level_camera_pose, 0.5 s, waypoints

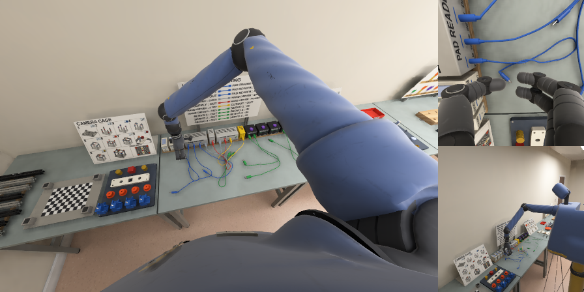R -242 803 558, 0 100 1, 11 1 -99, 18, tips 0 -21 159, 15 20 160, -15 20 160. Base. Head -12 52. Camera 886, 0 79 61, 100 0 0
R439701389500600501511501401018t500500500i500500500m500500500 B500500500 E500500

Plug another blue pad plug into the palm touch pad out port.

R438702391499600501546501411018
